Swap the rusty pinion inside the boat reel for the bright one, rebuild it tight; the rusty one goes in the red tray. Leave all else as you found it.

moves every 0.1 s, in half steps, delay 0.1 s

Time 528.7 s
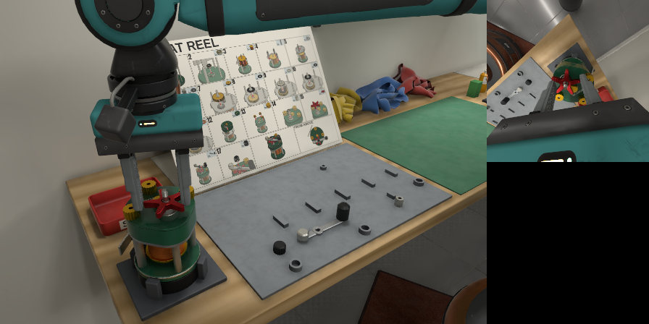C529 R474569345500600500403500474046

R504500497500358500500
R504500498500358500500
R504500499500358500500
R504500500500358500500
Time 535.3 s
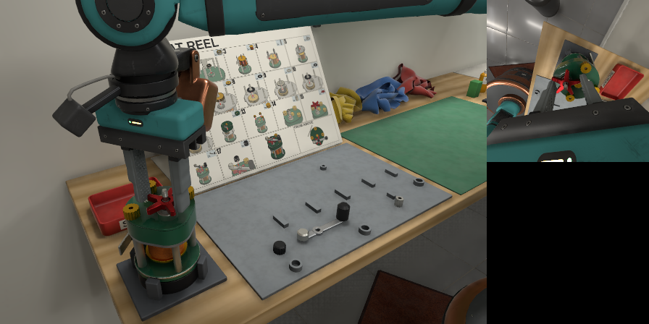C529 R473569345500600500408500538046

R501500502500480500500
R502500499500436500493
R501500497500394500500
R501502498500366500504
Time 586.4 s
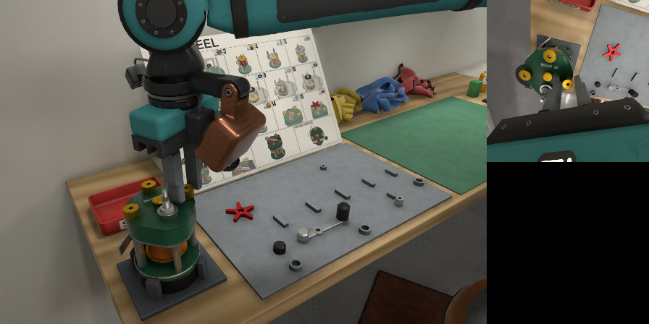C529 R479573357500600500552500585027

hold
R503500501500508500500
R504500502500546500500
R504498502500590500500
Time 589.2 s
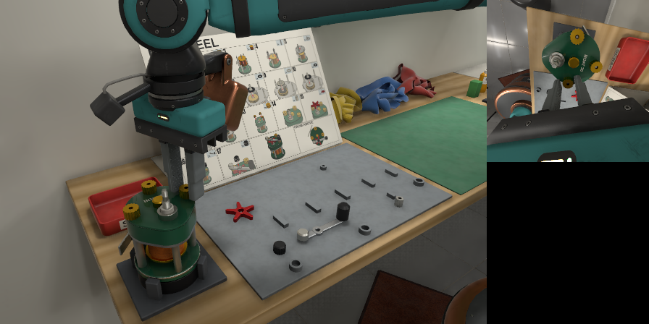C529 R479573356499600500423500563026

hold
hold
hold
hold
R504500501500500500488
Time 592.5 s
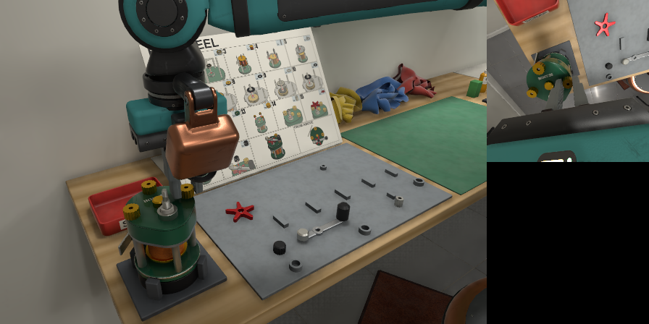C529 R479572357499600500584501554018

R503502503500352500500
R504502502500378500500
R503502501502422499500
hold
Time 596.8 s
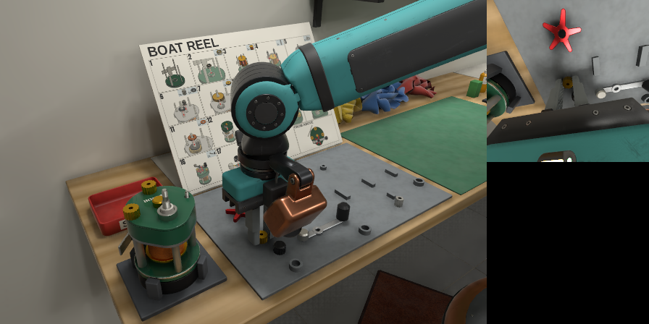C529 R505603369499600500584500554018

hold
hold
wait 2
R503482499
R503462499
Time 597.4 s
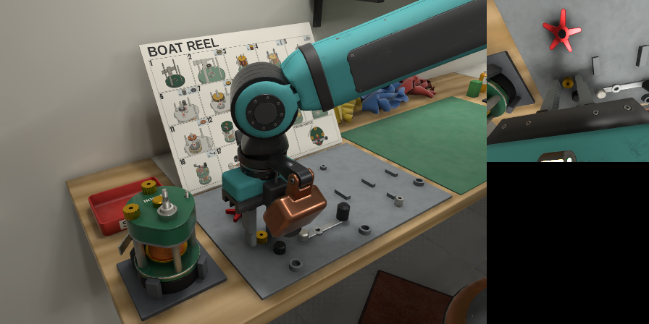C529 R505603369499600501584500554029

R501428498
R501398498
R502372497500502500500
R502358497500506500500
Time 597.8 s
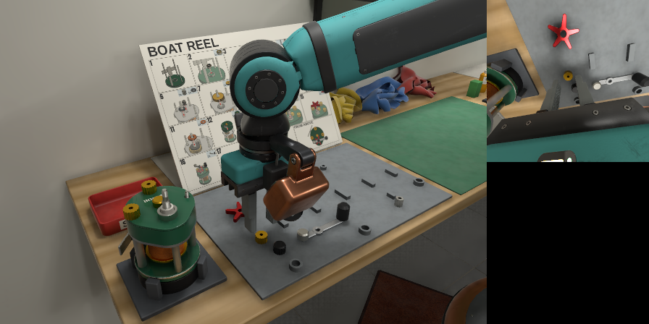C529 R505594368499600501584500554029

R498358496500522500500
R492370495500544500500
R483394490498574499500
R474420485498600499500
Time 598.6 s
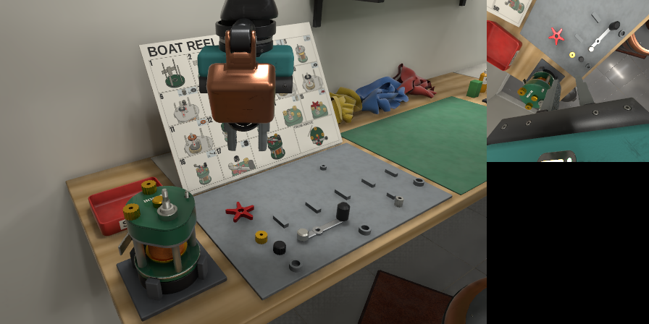C529 R499560365500600501599500486029

R464500481500638500500
R463500480500638500500
R463500480501638501500
R463500480500638503500
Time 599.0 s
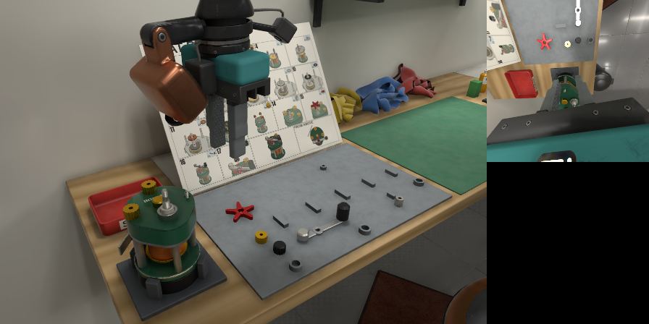C529 R493559361501600500560500420029

R465500476499638502500
R465500476500638502500
R463502476500638500500
R463500479500638500500
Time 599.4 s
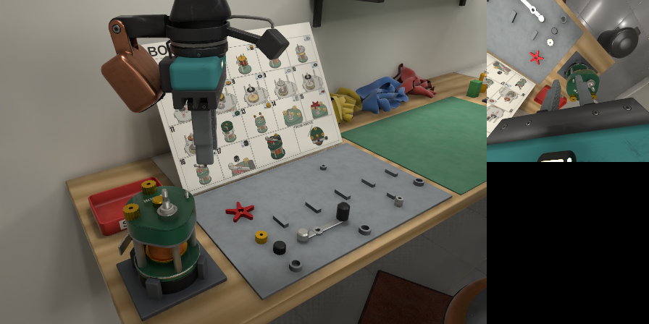C529 R487559357501600500486500401029

R462500482500638500500
R462498483500638500500
R461498484500638500500
R460500483500638500500
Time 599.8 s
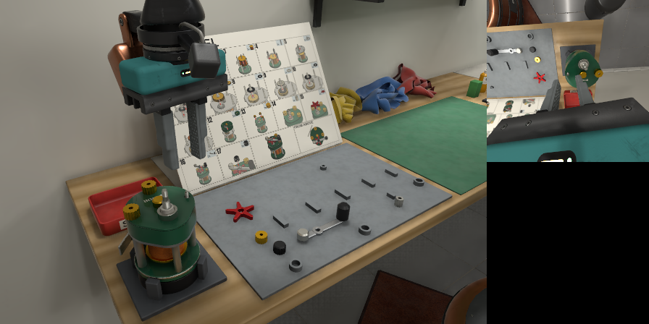C529 R480559353501600500420500440029

R460500481500638500500
R460502479500638500500
R461502480500638500500
R461504481500638500500
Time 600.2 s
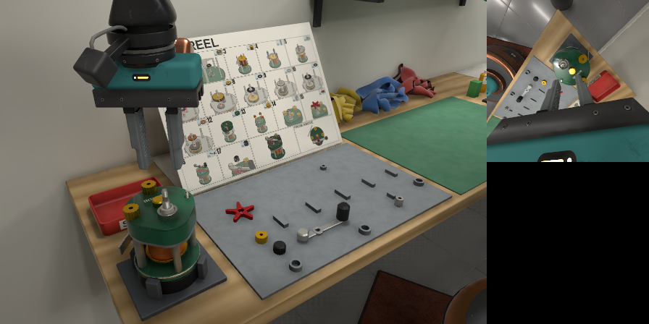C529 R472559350500600499401500514029

R462504483500632500500
R466506485500624500500
R474518488500598500500
R483532492500568500500
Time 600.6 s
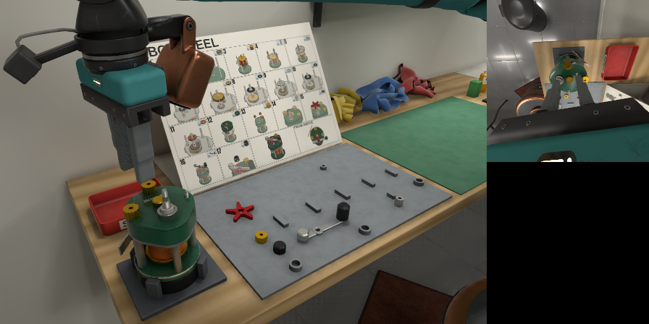C529 R465560347500600500437500578029

R491544495499538502500
R496548498
R500544500
R502540501
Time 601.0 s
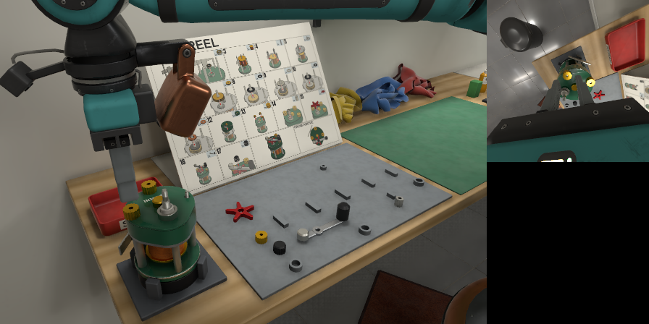C529 R463566346500600500464500593029

R502536501
R502530501
R502520501
hold
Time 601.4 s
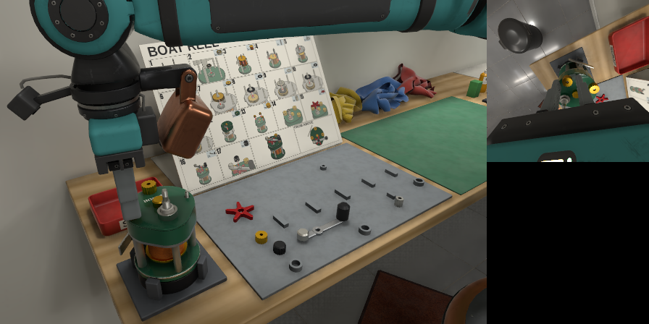C529 R463572346499600500464500593029

hold
hold
R504500501500500500470
hold
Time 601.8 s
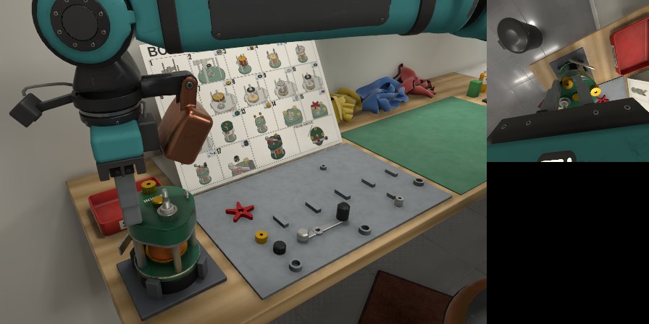C529 R463573346499600500464500593025

hold
hold
R501500503500492500500
R501500503500454500500
R501500503500410500500
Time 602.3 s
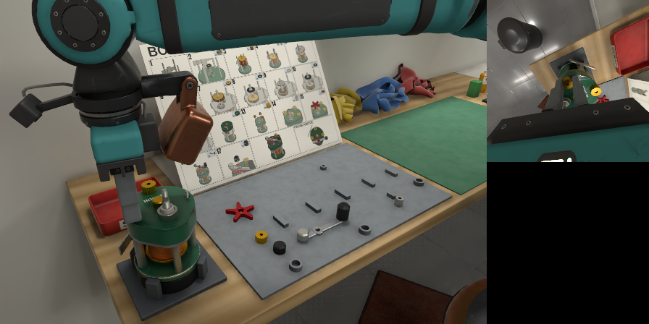C529 R463573346499600500462500593018

R503500503500374500500
R502500504500358500500
R503500503500354500500
R502500503500354500500
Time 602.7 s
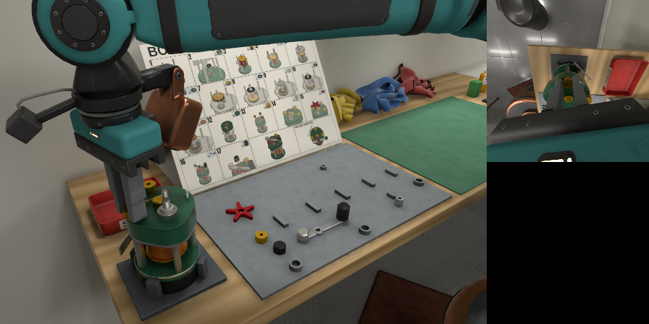C529 R463573345500600499418500557018

R503500503500352500500
R502500502502352500500
R502500502502352500500
R503500503502352500500
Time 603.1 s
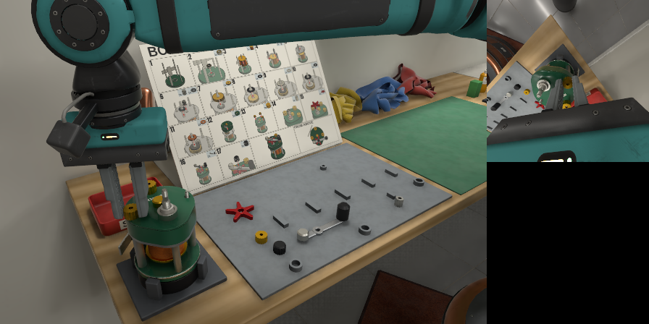C529 R463573345501600499402500478018

R503500503500354500500
R502498504500354500500
R503498503500354500500
R501498502500354500500
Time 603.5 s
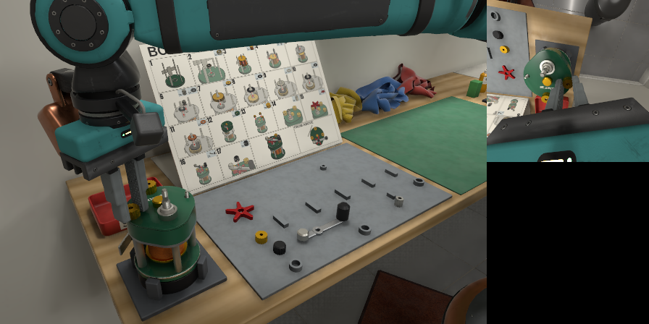C529 R464573345501600500451500413018

R503498501501354502500
R502498502500354500500
R502498502500352500500
R504498501500352500500
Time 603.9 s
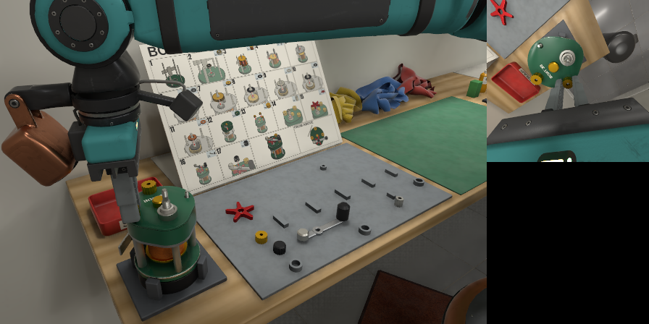C529 R464573346501600501531501405018

R503500502499354502500
R503500503500354500500
R504500502500354500500
R503500503500354500500
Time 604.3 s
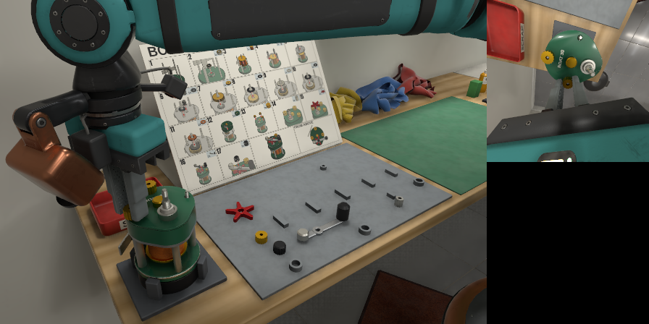C529 R464573346500600501591501459018

R503500503500354500500
R504500502500352500500
R504500503500352500500
R502500501500360500500
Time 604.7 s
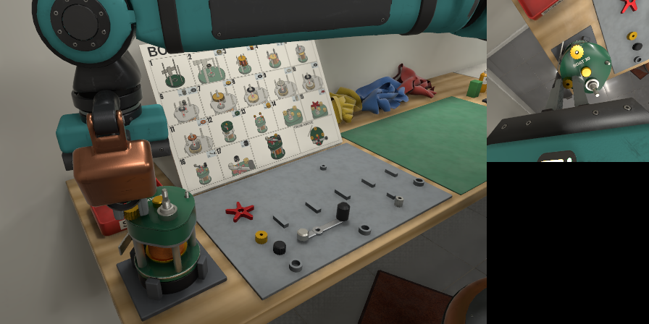C529 R463573346499600500587500549018

R502500501500400500500
R501500501500444500500
hold
hold
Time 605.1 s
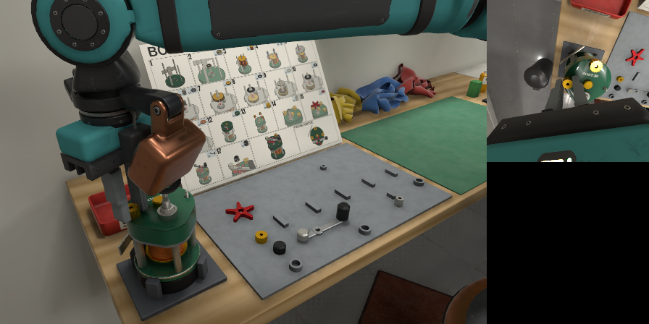C529 R463573346499600500551500586018

hold
hold
R503500501500500500514
R503500501500500500508
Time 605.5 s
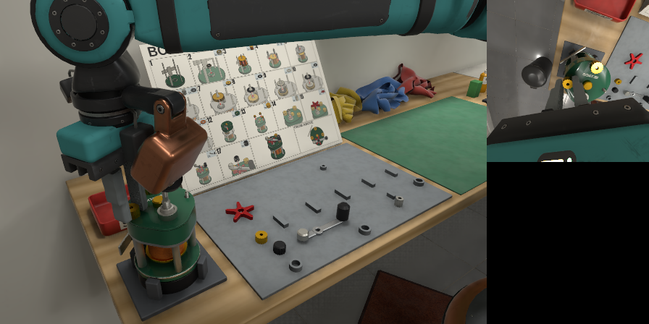C529 R463573346500600500548500588018

hold
R503500501
hold
hold
R503500501498526501500
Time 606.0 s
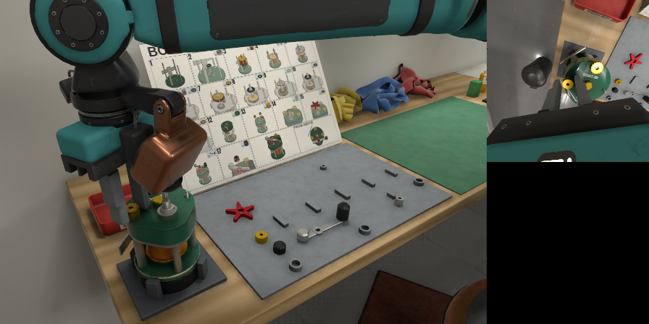C529 R463573346500600500548500588026

R503500501498570501500
R504498502500610500500
R501498502500634500500
R501500501500644500500
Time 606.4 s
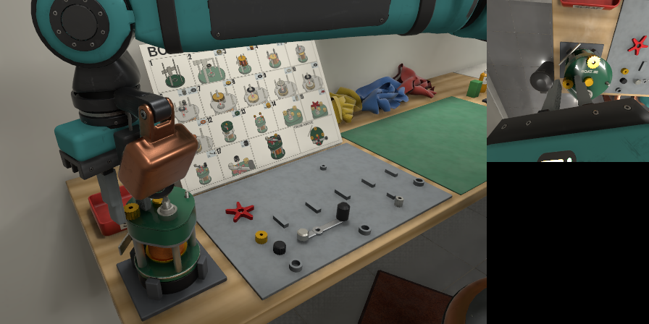C529 R463573346500600500572500569026

R502500501500646500500
R504500501500646500500
R504500501500646502500
R504500502500646502500
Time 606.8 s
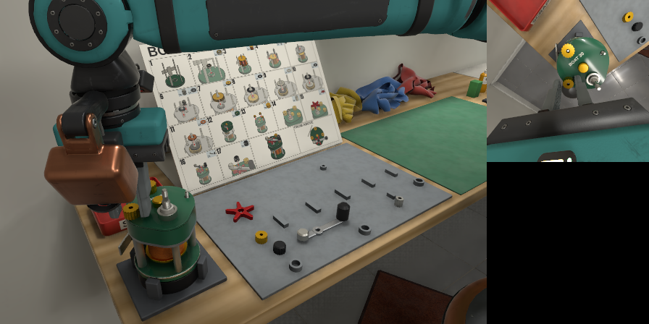C529 R463573346500600501600500495026

R504498501501646502500
R504500503500646500500
R502500503500646500500
R503500503500646500500
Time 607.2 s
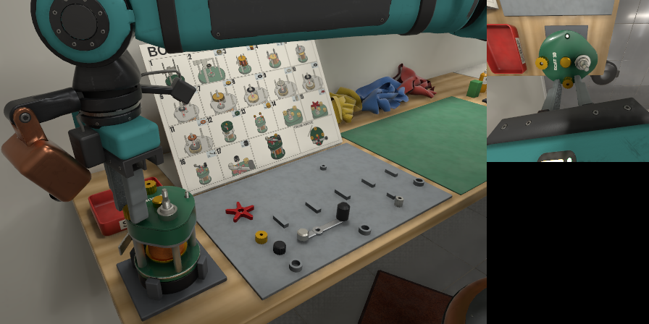C529 R464573346500600501564500423026

R502500501500648500500
R502500501499648502500
R502500500500646502500
R502500502500646500500
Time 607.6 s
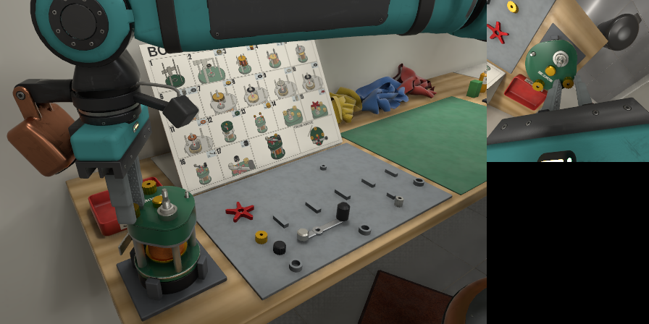C529 R464573346501600500485500401026

R503498501500646500500
R503500501500646500500
R503500500500646500500
R502500501500646500500
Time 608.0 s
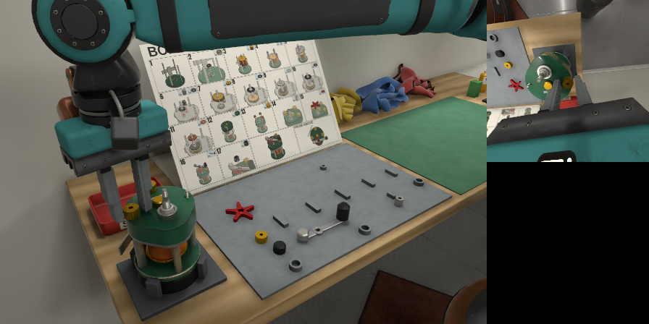C529 R464573345500600499417500444026

R502500501500646500500
R502500502500646500500
R502500502500646500500
R502500501500622500500
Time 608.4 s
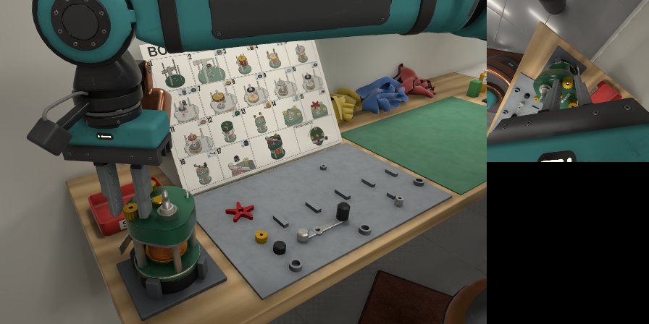C529 R463573345500600499406500533026

R503500501500578500500
hold
hold
hold
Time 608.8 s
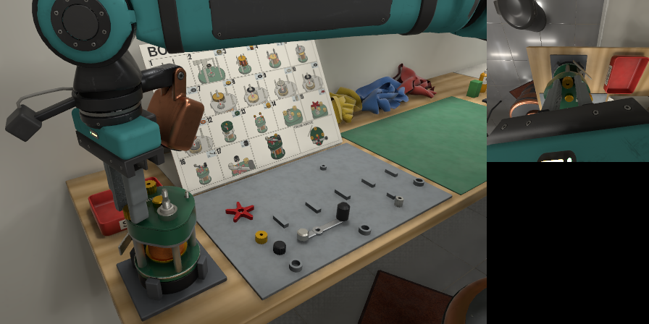C529 R463573346499600500428500570026

hold
R501500501500500500488
hold
hold
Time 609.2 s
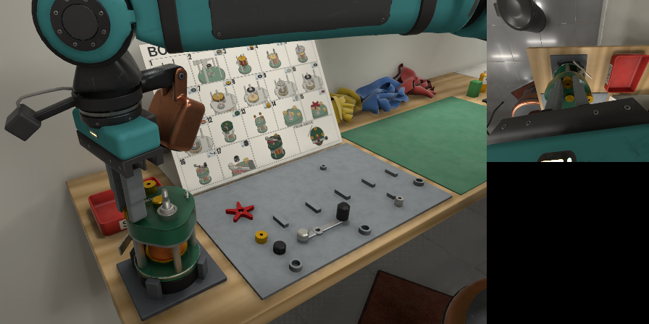C529 R463573346500600500429500571019

hold
R501500501500492500494
R503500500500454500500
R503500500500410500500
R503500500500376500500
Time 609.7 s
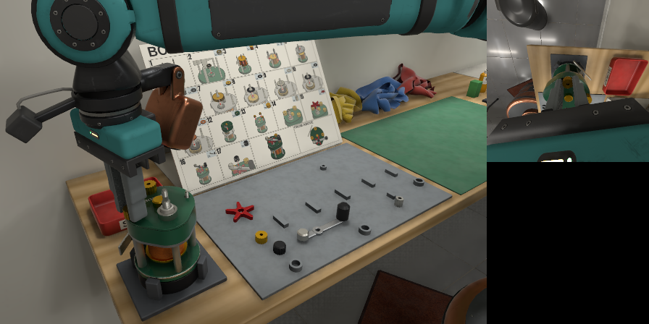C529 R463573345500600500421500561019

R504500499500360500500
R503500501500356500500
R502498502500354500500
R502498502500354500500
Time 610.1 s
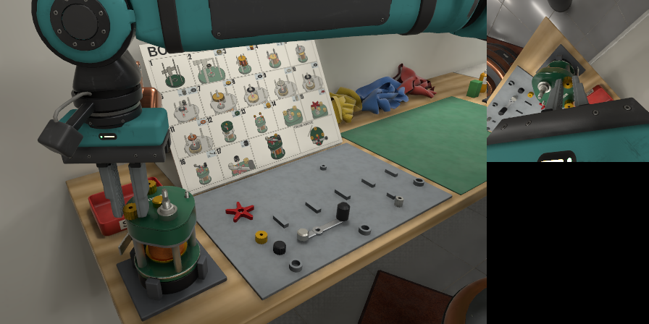C529 R463573345500600500402500478019

R504498501500354500500
R504498502500354500500
R503500502500352500500
R504500502500352500500
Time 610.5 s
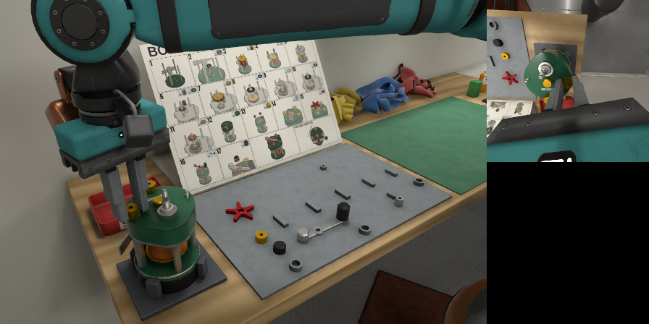C529 R464573345500600500442500419019

R503500501500354500500
R503500501500354500500
R502500502500354500500
R504500502500354500500
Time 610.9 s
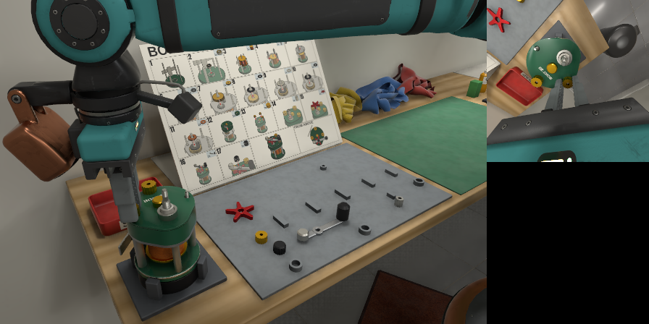C529 R464573346500600500521500402019

R504500501500354500500
R503500502500354500500
R503500503500352500500
R501500502500352500500
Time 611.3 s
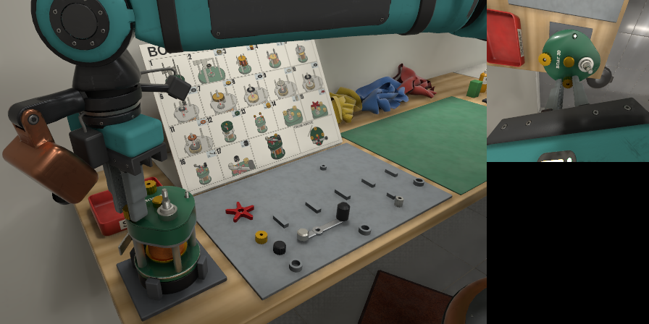C529 R464573346500600500586500450019

R501500502500354500500
R501500504500354500500
R502500502500354500500
R502500502500354500500
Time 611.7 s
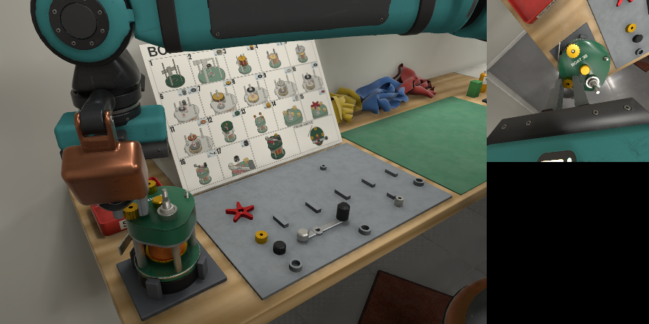C529 R463573346500600500595500530019

R501500503500362500500
R500500503502400501500
R500500503501444501500
hold
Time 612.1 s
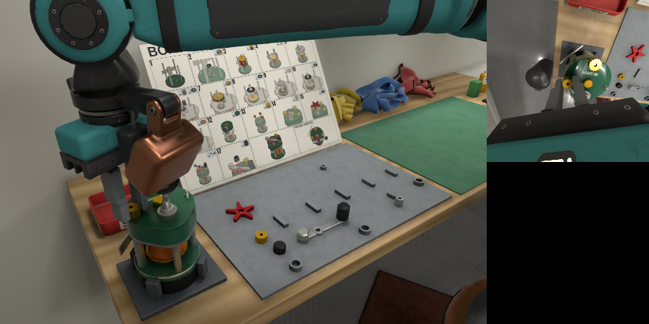C529 R463573346500600500553500585019

hold
hold
hold
R501500502500500500514
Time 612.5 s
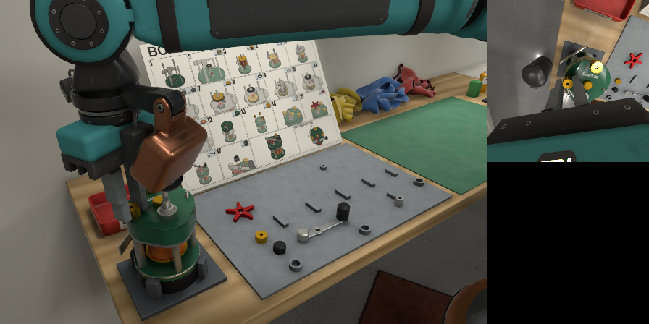C529 R463573346500600500548500588019

R501500502500500500507
hold
hold
R504498503501526502500
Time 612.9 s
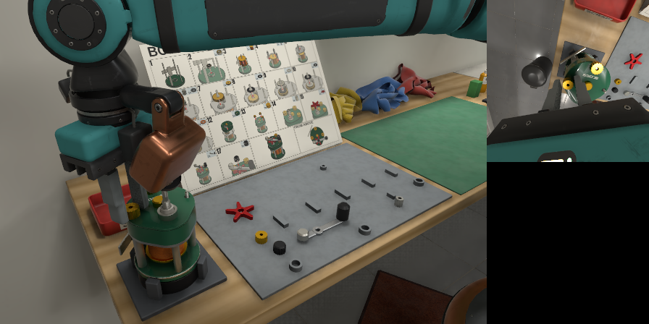C529 R463573346500600500548500588026

R503498501501570502500
R503498501500610500500
R504500502500634500500
R503500503499644501500
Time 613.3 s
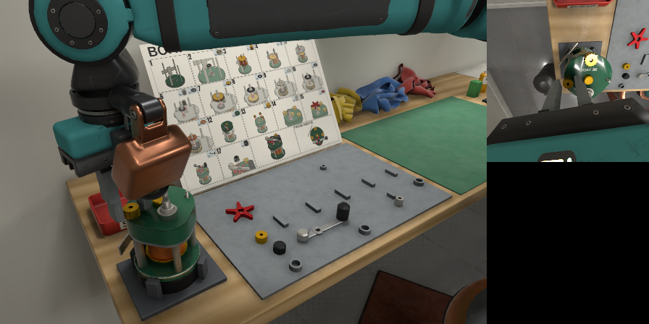C529 R463573346500600501578500562026

R502500504499646502500
R503500503499646502500
R502500502500646500500
R502500500500646500500
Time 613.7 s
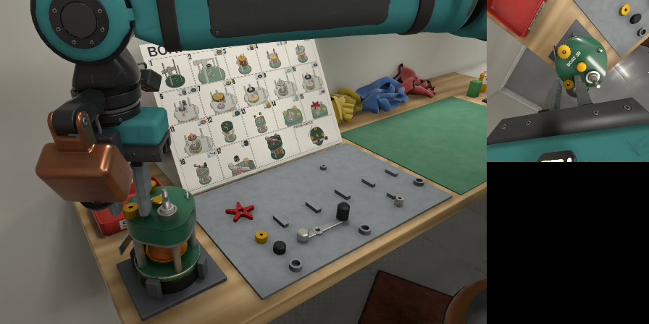C529 R463573347500600501599500485026

R502500499500646500500
R503500501500646500500
R504500502500646500500
R503500503500648500500
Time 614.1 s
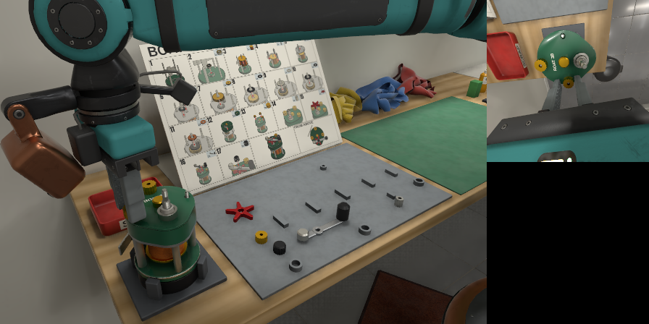C529 R464573346501600500555500417026

R504500502502648501500
R504500501501646502500
R504500500500646502500
R504500499500646500500
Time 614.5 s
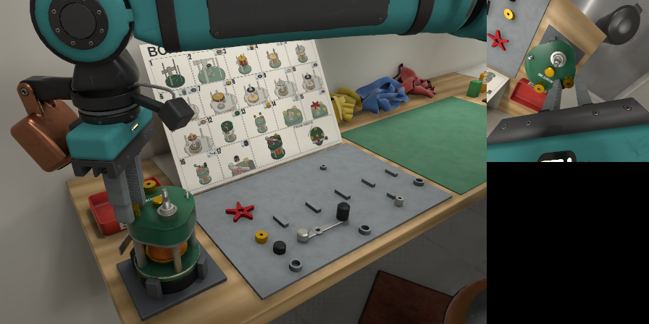C529 R464573346500600500466500406026

R503500501500646500500
R501500502500646500500
R501500501500646500500
R502498501500646500500
